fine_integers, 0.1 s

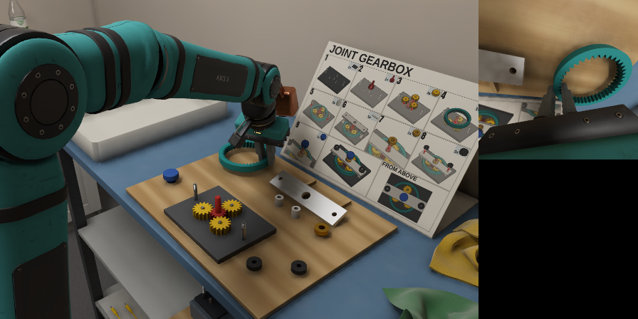R 757 81 40, 31 5 -95, -16 99 0, 13. Camera -35 -408 591, 70 50 -51, 58 -81 -1
75672,8140,4003,-2327,28119,354,1273

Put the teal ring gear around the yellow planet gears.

72811,6938,7728,-2650,28110,401,738
